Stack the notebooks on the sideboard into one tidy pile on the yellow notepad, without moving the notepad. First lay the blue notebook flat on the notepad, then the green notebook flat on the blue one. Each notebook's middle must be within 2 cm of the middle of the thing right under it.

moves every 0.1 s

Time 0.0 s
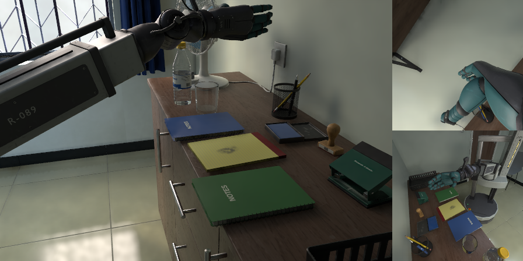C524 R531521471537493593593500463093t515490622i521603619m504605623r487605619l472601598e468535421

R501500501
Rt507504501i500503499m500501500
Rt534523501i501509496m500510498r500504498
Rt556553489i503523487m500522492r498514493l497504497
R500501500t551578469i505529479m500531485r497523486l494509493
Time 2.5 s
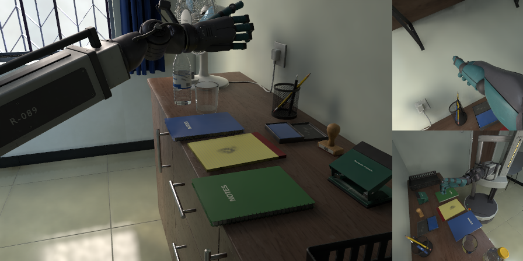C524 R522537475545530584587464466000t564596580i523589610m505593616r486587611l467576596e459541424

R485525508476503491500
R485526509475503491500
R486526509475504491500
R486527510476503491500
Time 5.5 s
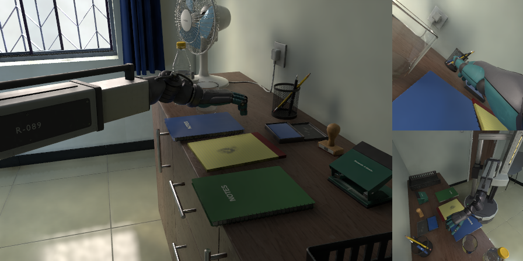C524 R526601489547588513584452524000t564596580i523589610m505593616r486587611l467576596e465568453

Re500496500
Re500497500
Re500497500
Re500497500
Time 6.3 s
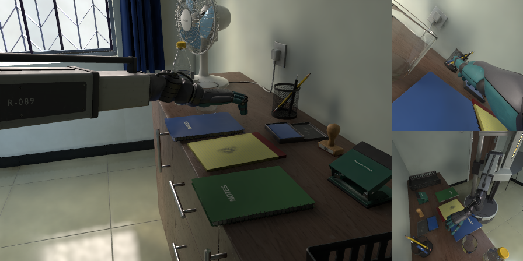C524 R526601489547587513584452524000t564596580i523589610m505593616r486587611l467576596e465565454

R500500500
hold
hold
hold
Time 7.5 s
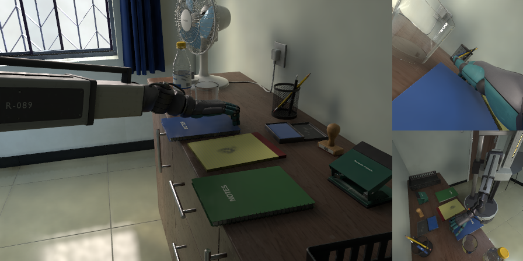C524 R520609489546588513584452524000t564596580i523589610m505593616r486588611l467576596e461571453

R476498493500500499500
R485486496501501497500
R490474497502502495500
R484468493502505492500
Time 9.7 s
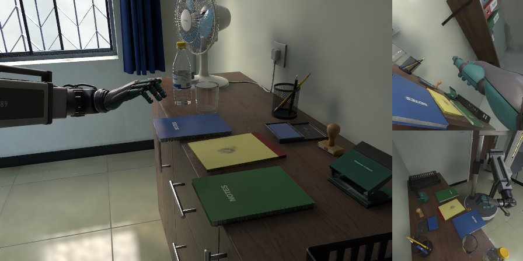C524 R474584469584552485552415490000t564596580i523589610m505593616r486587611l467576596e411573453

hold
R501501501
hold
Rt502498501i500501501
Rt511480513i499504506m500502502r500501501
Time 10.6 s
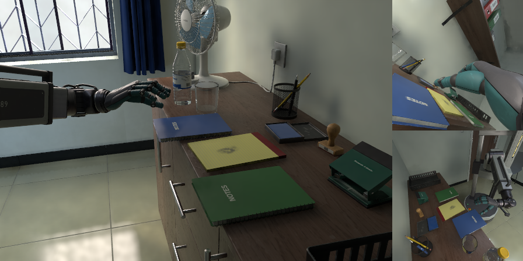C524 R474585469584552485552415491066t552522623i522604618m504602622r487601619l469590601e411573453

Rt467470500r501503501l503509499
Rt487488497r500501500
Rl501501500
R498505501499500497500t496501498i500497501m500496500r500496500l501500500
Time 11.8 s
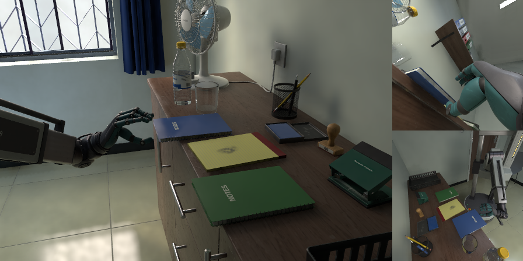C524 R466601471598508484508400499055t515512622i521582623m505581623r488581620l472588605e410610456

R517513503498500489500t500505500i500495500m499495500r500495500l501493502
R523506502499500492500t500505500i500495500m499496500l500492502
R523503501499500495500t500499500i500497500m500498500l500495501
R523501502499500496500t501512497i500489499m500494499l500496501
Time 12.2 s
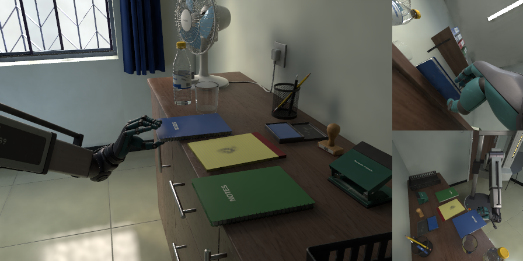C524 R474604472599494484494400501043t515517622i521576623m504576623r488576620l472579607e420620457

R522501502499500496500t500498500i500499500m500499500l500499500
R517501502500500497500t500501500l500499500
R509501501m500502500
R503500500
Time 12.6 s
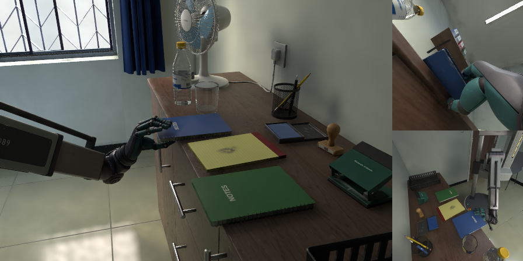C524 R481605472598490484490400501040t515519622i521574623m504574623r488576620l472577607e427622458

Rt500501500m500501500
hold
hold
Rt500501500i500499500m500499500r500498500l500493501
Rt500505500i500496500m500495500r500495500l500490501
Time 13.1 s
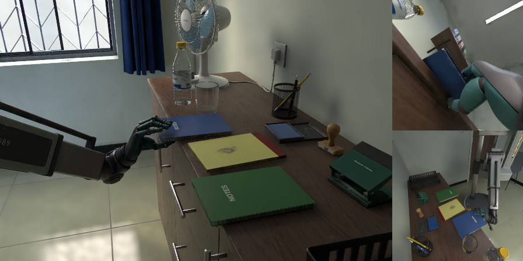C524 R481605472598490484490400501039t515520622i521574623m504575623r488575620l472574608e427622458

Rr500495500
Ri500497500m500495500r500494500l500498500
Rt500504500i500496500m500495500r500494500
Rm500495500r500495500l500501500
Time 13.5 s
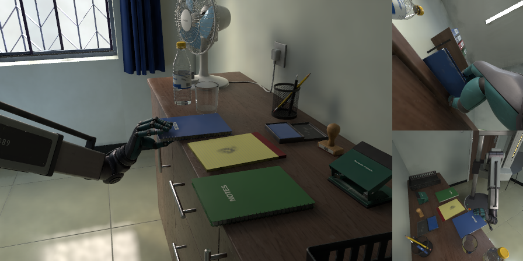C524 R481605472598490484490400501029t515525622i521570623m504569623r488568620l472569608e427622458

Rt500504500i500496500m500495500r500494500l500499500
Rt500504500i500496500m500495500r500495500
Rt499504500i500496500m500495500r500494500
Rt499504500i500496500m500495500r500494500
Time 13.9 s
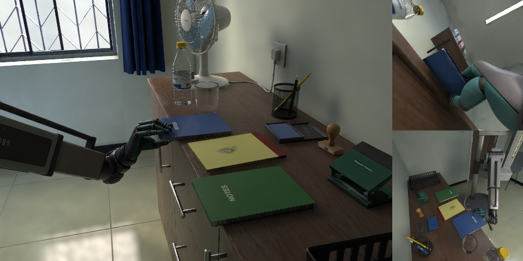C524 R481605472598490484490400501017t515530622i521564623m504561623r488561620l472568608e427622458

Rt500504500i500496499m500495500r500494500
Rt500504500i500496499m500495500r500499500l500498500
Rt500504500m501500500l500495500
Rt500499500m500501500l501492500
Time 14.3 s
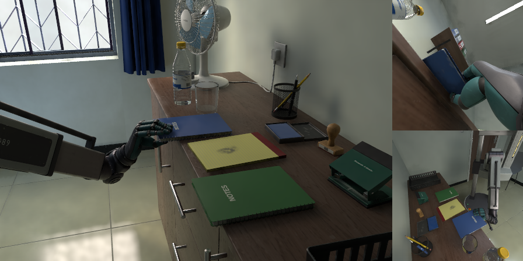C524 R480604472598490484490400501012t515533622i521560622m504559623r487560620l472564608e426622458

Rt500499500i500501501l501491499
Rl500492499
Ri500499500l500498500
Ri500497500l501500500
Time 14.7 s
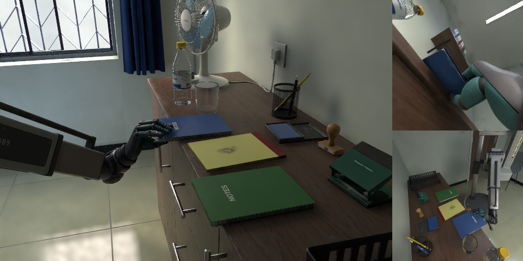C524 R481604472598490484491400502013t515532622i521560622m504560623r487560620l472560608e427621458

Ri500496499l501500500
Ri500496499
Rt500503499i500501500m500498499r500498499l500497500
Rt502517494i499493498m500494498r500496499
Rt504530486i499485495m501491496r500495498l500496499
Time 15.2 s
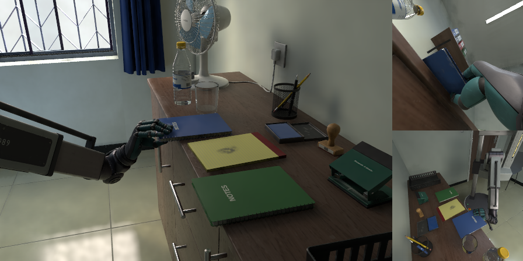C524 R481604472598490484491400502009t515534622i521558622m504558623r487559620l472560608e427621458

Rt506537479i499479492m501488495r501494498l501496499
Rr501493498
Rl501499500
Rl501500500
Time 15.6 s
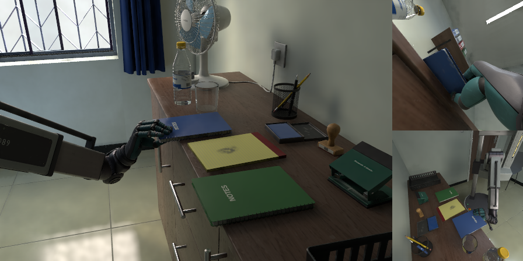C524 R481605472598491484491400502007t515535621i517557621m504558623r487558620l472559608e426621458

Ri503480492l501499500
R501494500r501493497l501497499
R501484500
R501477500
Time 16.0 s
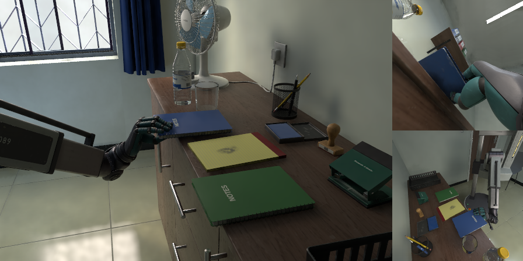C524 R481601472598491484491400502007t516535621i521557622m504557623r488557619l473558607e426619458

R500476500500500499500t504536480i499481493r500494498l499500500
R500481500
hold
hold
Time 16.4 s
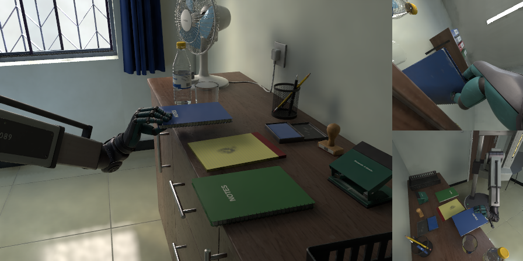C524 R481595472598491484491400502007t515535622i521556622m504557623r487558620l472559607e426612457

R501500500
hold
R503500492501499499500
R507500477
R511500463501498499500
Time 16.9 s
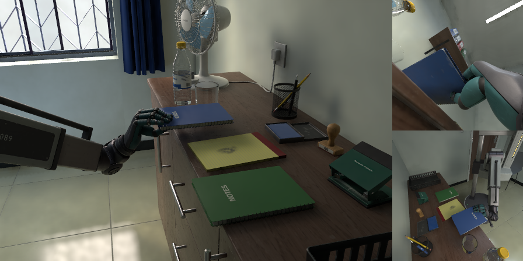C524 R482595468598490485490400502007t515535622i521556621m504557623r487558620l472560608e427613453

R514501454500497499500
R515501451500497499500
R515501450501497499500
R515501451501497500500
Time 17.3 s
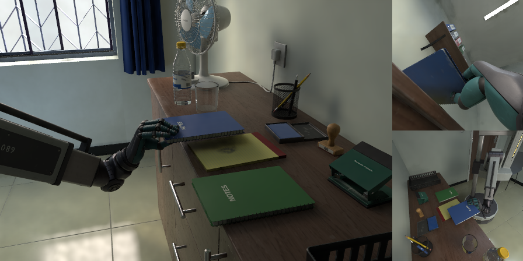C524 R487595448599490490490401501007t515535622i521556621m504557623r487558620l472560608e431612433

R514501451500498500500
R513505457500498499500
R511510466
R507515479
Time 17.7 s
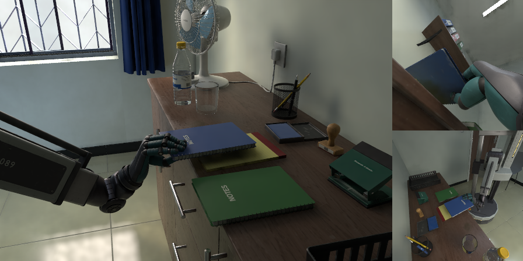C524 R492597432599490494490401501007t515535622i521556621m504557623r487558620l472560608e434613416

R503517491501500500500
R502513499
R501507501
hold
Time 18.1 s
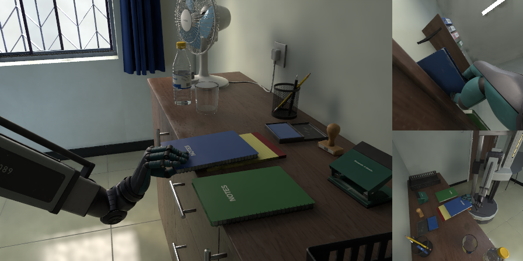C524 R493602428599490494490401501007t515535622i521556621m504557623r487557620l472559607e435617414

Rt504536479r502493497l501500500
hold
Rt501520492i499491497m500495498r501496499
Rt500500501i500501500m500501500r499500500l499500500
Rt500499500r499501500
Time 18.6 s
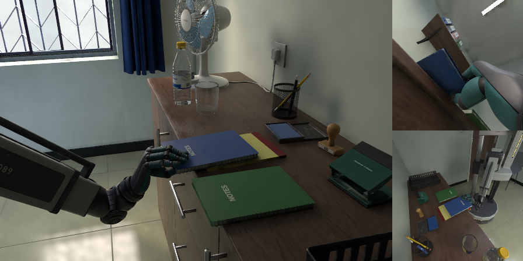C524 R493602428599490494490401500009t515534622i521558622m504558623r488558620l473560608e435617414

Rl499501500
Rt500499499i500499500m500500499r500500499l500501500
Ri500501500m500501499r500501500l500502500
Rt500495500i500504501m500505500r500505500l500505500
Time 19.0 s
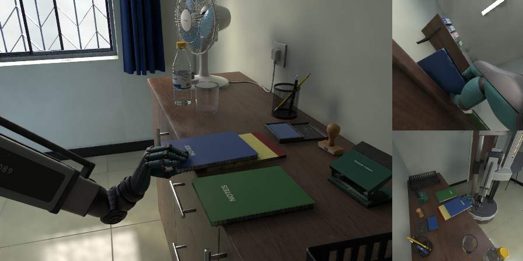C524 R493602428599489494489401500012t515532622i521559622m504560623r487560620l472561608e435617414

Rt500493500i500509501m500508500r500509500l500509500
Rt500490500i500511501m500510500r501508499l500511500
Rt501487500i500512500m500511500r501509500l500511500
Rt501487500i500509500m500508500r500508500l501507500
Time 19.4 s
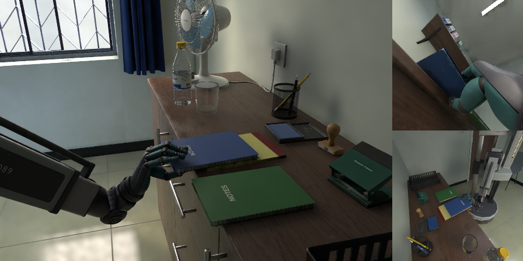C524 R492602428599489494489401500035t515522621i521572623m504572623r488571619l472575608e435617414

Rt501489500i500505499l500505499
Rt501491500l500501500
Rt501494501r500501500
Rt501497501
Rt501499501
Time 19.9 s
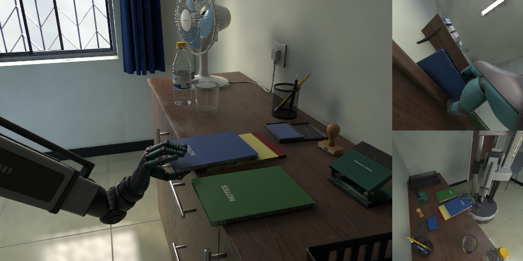C524 R492602428599490494490401500044t515516621i521575623m504575623r487575620l473577607e435617414

hold
Rt501499501
Rt501500501
hold
Rt501500500
Rt501501500
hold
Rt501502500
R494501499502503502500
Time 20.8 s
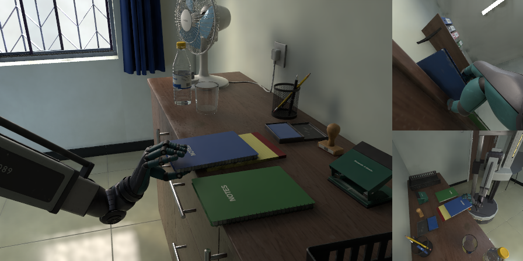C524 R492603428599490494490400500043t515518622i521575623m504575623r487575620l473577607e435617414

R479500496507508506500t501503501
R469499495512512510500
R468498496515514514500t499501500
R475498498515515517500
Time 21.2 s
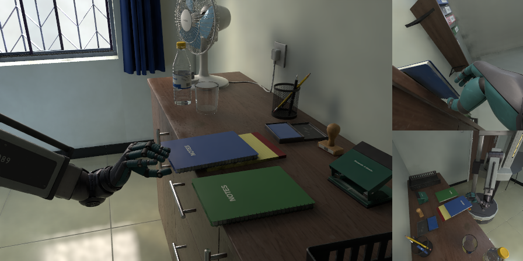C524 R480603425597508477504401483040t515520622i521575623m504575623r487575620l472577607e423611421

R485497501515516520500
R493496503516516521500
R498496504516515521500
R501496504516514521500
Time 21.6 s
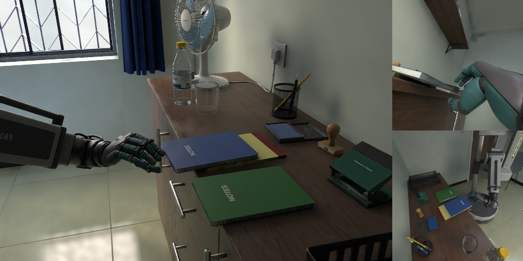C524 R477602426583541463525412459040t515520622i521575623m504575623r487575620l472577607e418595433

R503496504516514522500
R504496503516513522500
R504496503516512521500
R504497502517512521500
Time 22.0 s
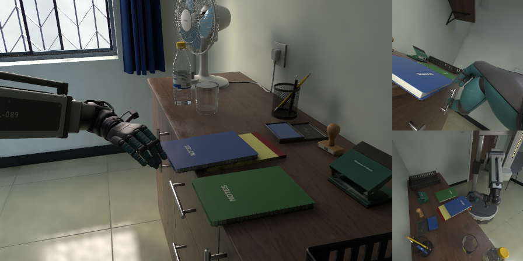C524 R477602427559572463538435434040t515520622i521575623m504575623r487575620l472577607e424577440

R505497502517511521500
R505497502518510522500
R505497501518510521500
R506498501518510521500
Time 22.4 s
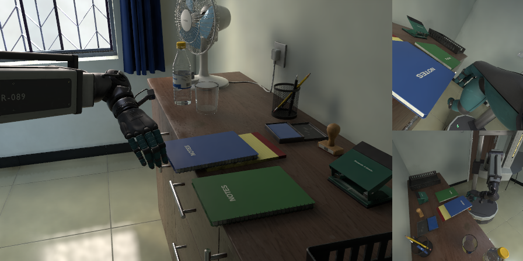C524 R477602428529593479541468415040t515520622i521575623m504575623r487575620l472577607e435561441

R506498501518510521500
R505499501517509520500
R504499500515508517500
R503500500511505512500
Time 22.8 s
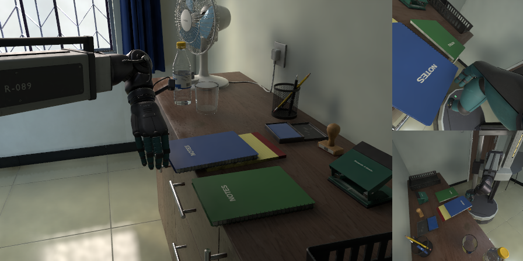C524 R478602429502600500534499406040t515520622i521575623m504575623r487575620l472577607e448550436

R502499500505503506500
hold
R501500501500500500500
hold
hold
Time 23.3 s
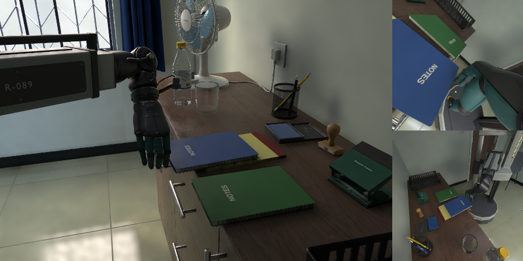C524 R478601430499600503533503406040t515520622i521575623m504575623r487575620l472577607e451548434

Rt500499500i499501500
Rt500493501i498508500m500491497r500496499l500499500
Rt500483502i497518499m501478488r501481492l502488500
Rt501476501i496524497m502467473r502468480l506469491
Rt501480499i496520496m502474472r503464466l508463476
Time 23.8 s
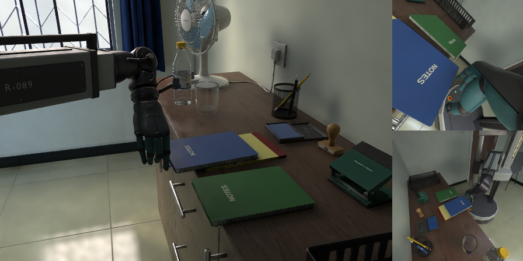C524 R478601430499600503533503406053t515504624i518592622m505553611r488556612l475563607e451548434

Rt500486498m501485481r503475467l506472468
Rm501494492l504486475
Rm500497494l502496488
Rm500498495
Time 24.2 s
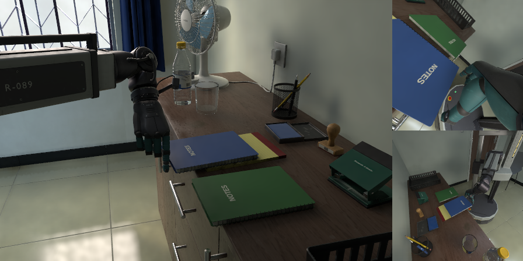C524 R478601430499600503533503406064t515491622i516603619m506538591r491532579l480534577e451548434

R504501501t500499500r500500499l502499498
R511501503l502499498
R518500506l502499498
R522500508l502499497
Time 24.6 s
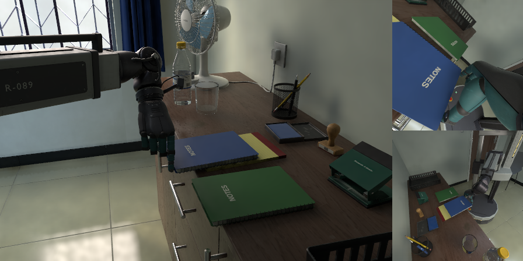C524 R482602431499600502533503406065t514490622i515603618m506536587r491531577l481533575e454548436

R523500509
R524500509
R524500509500501500500l501500498
R523500509
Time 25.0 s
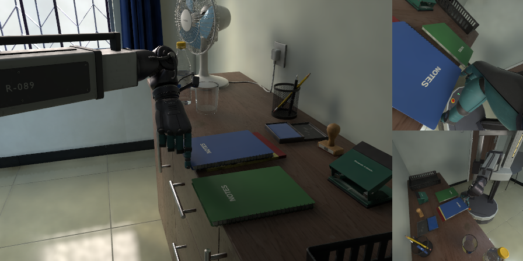C524 R491602434499600502532503405065t515490622i515603618m506536587r491531577l481532572e463548440

R520500508
R516500505i501500500
R510500503
hold
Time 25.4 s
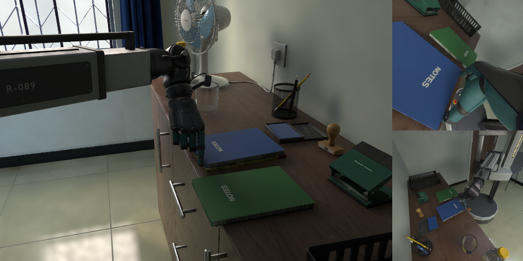C524 R498602436499600502532503405065t514490622i516603619m506536587r491531578l481532571e469548442

R496494499
R487483496t501500500
R485474495
R491470497i499500500
